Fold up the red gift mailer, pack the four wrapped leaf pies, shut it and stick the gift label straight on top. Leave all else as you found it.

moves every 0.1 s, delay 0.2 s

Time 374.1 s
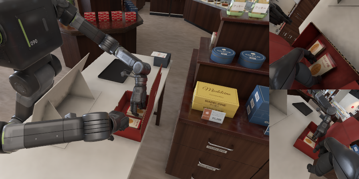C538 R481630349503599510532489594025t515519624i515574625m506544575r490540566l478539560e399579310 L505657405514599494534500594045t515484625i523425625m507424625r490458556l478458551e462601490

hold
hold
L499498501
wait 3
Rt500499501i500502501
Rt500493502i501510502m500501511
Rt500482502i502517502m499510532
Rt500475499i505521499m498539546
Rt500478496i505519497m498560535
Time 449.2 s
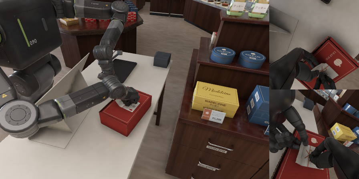C538 R492641401492599513574497568000t515543624i523548625m506547623r490543557l478542551e418590330 L482635414559561447549421463012t515466625i524439626m506440625r490460566l479461559e481558496

Rt501515494i499494497m499496498 L500499500500500501500t500502500i500499500m500498500
Rt502519492i498491496m499494497r500500499 L500498501502500503500t500507500i500493500m500493500
Ri498492496l500501499 L500496501503500505500
Rt502517493i498494497m499495497 L499496501504500506500
Rt501514494i498495497m499497498 L498496501505500508500
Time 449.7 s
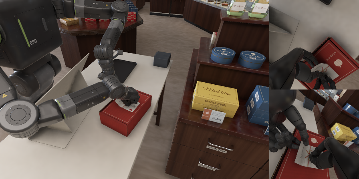C538 R492641401492599513573497568000t515543623i523547625m506546623r490542557l478541552e418590330 L482634414557564448551423462020t514470625i524435626m506435625r490460566l479461559e481557496

Rt501515494m499496498 L498496502505500508500e502491494
Rt502518492i497493496m500495497 L498496502504500508500
Rt502519492m500494497 L499498501503500505500
hold
Ri498492496r500501499
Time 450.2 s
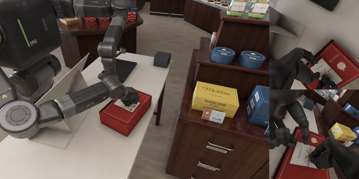C538 R491641401491599513573497568000t515543623i523548625m506546623r490542557l478542551e418590330 L480633415548575454561434456026t514473625i524433626m506433625r490460566l479461559e481554494

L500500501
R498509500 L501498503t501501500m500499500
R499500502499500500500t501515494i498494497m499497498 L504488512t501507500i500494500m500493500
R501492506498500499500i498495497 L509476522t500512500i500488500m500488500
R506491515498500496500r500499501 L512473528t500516500i500484500m500485500
R509495521497500494500t502516494i497494497m500495498 L512475529t500516500i500484500m500485500
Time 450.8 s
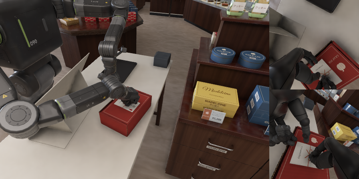C538 R491641401491599512573498568000t515543623i524547625m506546623r490543556l478542551e418590330 L481631417547575454561434455029t515475625i524431626m506430625r490460566l479461559e481552496

R505502515t502517493 L513478530
R501506506t502515494i498494497m500496498 L514478530
R499508500t502514495i499495498m499497498 L514478529
R499508499t501512495l501499501 L514478530e486487529
Rt501510496i498497498m499499499r500500501 L516483533
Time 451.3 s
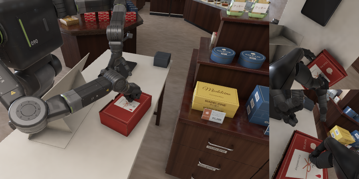C538 R495641408496600509573497568000t515543624i523548625m507546624r490542557l478542551e421590334 L489618432547575454561434456069t515495625i524411626m506411625r490460566l479461559e477545513

R498505499t501511496m500498499 L519488536
R496498500t502517493i497493496m500495497 L522489539
R490491503t502519492i498492496m500494497r500500499e499495494 L522488539
R480491509499500498500t502516494i498493497m499496498r500501498l500501499 L519488538
R472495514498500496500m499496498 L517488536
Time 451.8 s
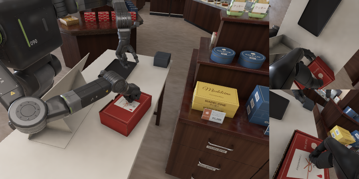C538 R494642408496600509573497568000t515543623i523548625m506547623r490542558l479541552e421591335 L499610450547575454561434456070t515495625i524410626m506411625r490460566l479461559e468541530

R478504510t501513494i498495497m499497498r499500500 L509492522
R491507503t502513495r500500501 L503496508
R499510499t502515494i499494497m500496498l500499501 L500499499
R500509499t503519492i498492496m500494497
R499508499t502517493i498493497m500495498r500500499l501500500
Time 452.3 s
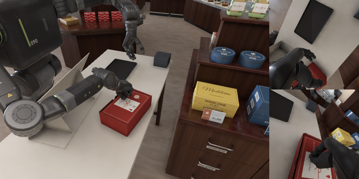C538 R486641413500600507573496568000t515543623i523548625m505547623r490543557l478542551e418592333 L506606465547575454561434456070t515495625i524410626m506411625r490460566l479461559e461541539

R499506499t501512496i498496498m499498499r500500499
R497497496t501510496r500499500
R494489491t501511496r500499501l500500501
R490488482t502513495i498494497m500497498
R485495475t502515494i498493497m500496498
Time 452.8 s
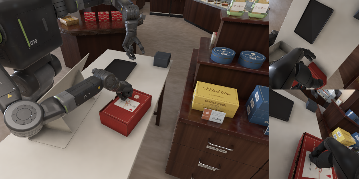C538 R485642412499600507573496568000t515544624i523548625m505547623r490543557l479541552e418592332 L506606465547575454561434455070t515495625i524410626m506411625r490460566l479461559e461541539

R488504482
R494508492t502514494r500501499
R498510499i498494497
R499510500
R499507500t502516493i498493496m500496497l500500499
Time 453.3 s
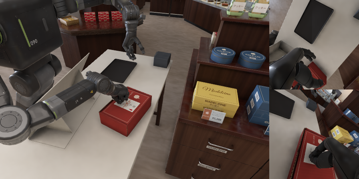C538 R481641404500600507573495568000t515544624i523548625m505546623r490542558l478541553e412591326 L506606464547575454561434455070t515495625i524410626m506411625r490460566l479461559e461541539

R498505499t502518492i498492496m500495497
R498493497t503519492
R498482495r499500499
R500481496t502517492i498492496
Rt502516494i498493497m499496498
